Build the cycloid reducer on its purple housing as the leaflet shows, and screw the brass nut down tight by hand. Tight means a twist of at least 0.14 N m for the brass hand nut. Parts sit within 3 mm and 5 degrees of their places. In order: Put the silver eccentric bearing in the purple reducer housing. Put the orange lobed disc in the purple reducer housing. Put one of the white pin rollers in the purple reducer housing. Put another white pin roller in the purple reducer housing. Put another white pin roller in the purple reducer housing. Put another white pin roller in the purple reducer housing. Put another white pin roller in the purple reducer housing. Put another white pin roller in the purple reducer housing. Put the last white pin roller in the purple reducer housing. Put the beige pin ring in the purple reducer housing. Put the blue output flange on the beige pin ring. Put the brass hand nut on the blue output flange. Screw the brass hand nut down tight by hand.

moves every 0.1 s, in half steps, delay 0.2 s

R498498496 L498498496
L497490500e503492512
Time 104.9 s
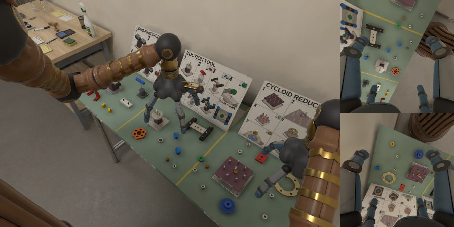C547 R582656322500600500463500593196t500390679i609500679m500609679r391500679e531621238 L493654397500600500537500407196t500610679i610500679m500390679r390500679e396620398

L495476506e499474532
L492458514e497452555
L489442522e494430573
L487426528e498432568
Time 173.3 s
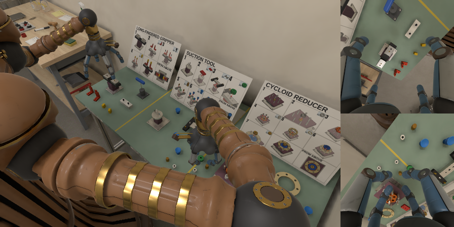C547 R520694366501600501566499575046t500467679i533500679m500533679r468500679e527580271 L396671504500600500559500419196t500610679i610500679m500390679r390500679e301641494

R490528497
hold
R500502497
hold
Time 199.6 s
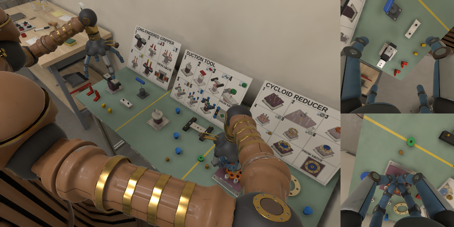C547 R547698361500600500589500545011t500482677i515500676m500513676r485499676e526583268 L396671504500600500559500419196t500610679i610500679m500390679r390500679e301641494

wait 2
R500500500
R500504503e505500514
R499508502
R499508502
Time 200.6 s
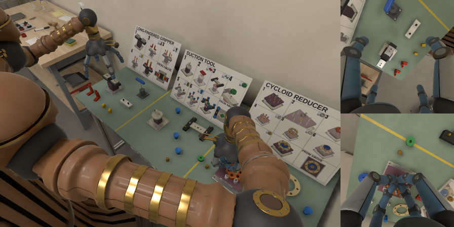C547 R547700362500600500589500545011t500483677i515500676m500513676r485499676e527584270 L396671504500600500559500419196t500610679i610500679m500390679r390500679e301641494

R498514496
R500500497500500500500
hold
hold
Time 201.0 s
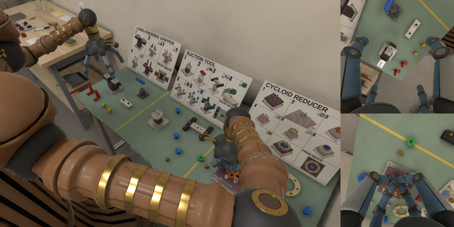C547 R547702362499600500589501545011t500483677i515500676m500513676r485500676e527585270 L396671504500600500559500419196t500610679i610500679m500390679r390500679e301641494

hold
R498496499
hold
Rt500507497r509501496
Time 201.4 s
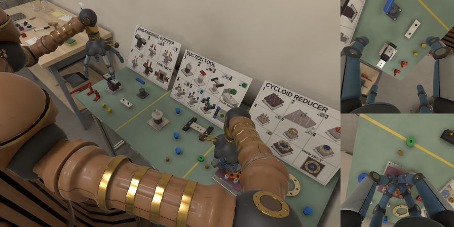C547 R547701362500600500589500545011t500483677i515500676m500513676r485499676e527585270 L396671504500600500559500419196t500610679i610500679m500390679r390500679e301641494

R498492496
R497484498
R498484499
R498490499
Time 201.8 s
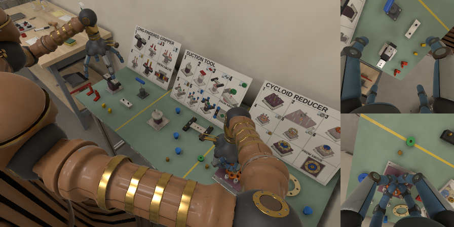C547 R547699362500600500589500545011t500483677i515500676m500513676r485500676e526584269 L396671504500600500559500419196t500610679i610500679m500390679r390500679e301641494

R498494499
hold
hold
hold
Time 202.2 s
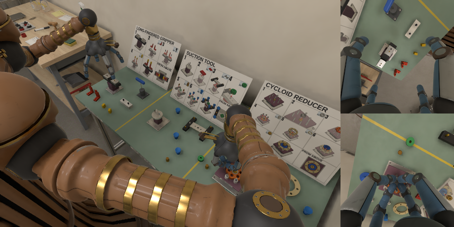C547 R547698362500600500589500545011t500483677i515500676m500513676r485500677e526583269 L396671504500600500559500419196t500610679i610500679m500390679r390500679e301641494

R498502499
R498506496
R499508494
R500508497
R498508499
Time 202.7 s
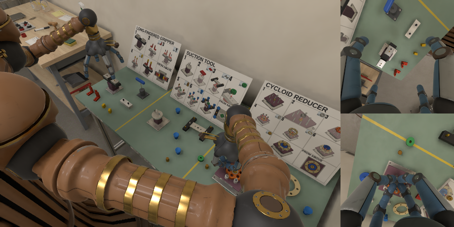C547 R547699361500600500589500545011t500483677i515500676m500513676r485500677e526584269 L396671504500600500559500419196t500610679i610500679m500390679r390500679e301641494

R498508499
R498508499
R498508499
R498508499
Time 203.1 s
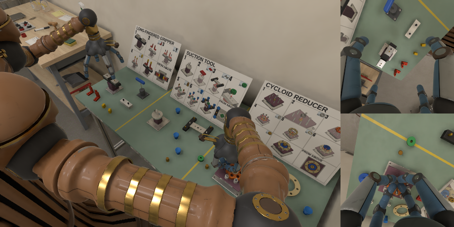C547 R547701361500600500589500545011t500483677i515500676m500513676r485500677e526586269 L396671504500600500559500419196t500610679i610500679m500390679r390500679e301641494

R497508498
R497510498
R498510499e505504511
R498510499
